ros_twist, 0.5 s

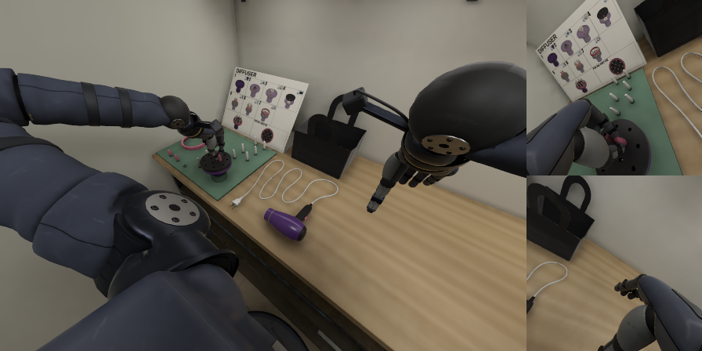R 434 75 235, 0 0 -100, 100 0 0, 96, tips 15 -12 123, 21 106 124, 4 106 125, -13 107 122, -28 104 102. L 303 531 121, 0 0 -100, -89 -46 0, 0, tips 15 -36 125, 16 -57 126, 7 -45 63, -10 -43 56, -22 -42 51. Base. Head 49 44. Camera 103 61 497, 47 54 -70, 76 -65 0

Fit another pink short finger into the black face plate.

right_twist: {linear: {x: 0.000, y: 0.000, z: 0.000}, angular: {x: 0.00, y: 0.00, z: 0.00}}
right_gripper: {position: 0.096}
right_thumb: {thumb_x: 0.000, thumb_y: 0.000, thumb_z: 0.000}
right_index: {index_x: 0.000, index_y: 0.000, index_z: 0.000}
right_middle: {middle_x: 0.000, middle_y: 0.000, middle_z: 0.000}
right_ring: {ring_x: 0.000, ring_y: 0.000, ring_z: 0.000}
right_little: {little_x: 0.000, little_y: 0.000, little_z: 0.000}
left_twist: {linear: {x: 0.001, y: -0.003, z: -0.005}, angular: {x: 0.00, y: 0.00, z: 0.00}}
left_gripper: {position: 0.000}
left_thumb: {thumb_x: -0.001, thumb_y: -0.001, thumb_z: -0.002}
left_index: {index_x: 0.000, index_y: 0.000, index_z: 0.000}
left_middle: {middle_x: 0.000, middle_y: 0.000, middle_z: 0.000}
left_ring: {ring_x: 0.000, ring_y: 0.000, ring_z: 0.000}
left_little: {little_x: 0.000, little_y: 0.000, little_z: 0.000}
cmd_vel: {linear: {x: 0.000, y: 0.000}, angular: {z: 0.000}}
head: {pan: 0.00, tilt: 0.00}
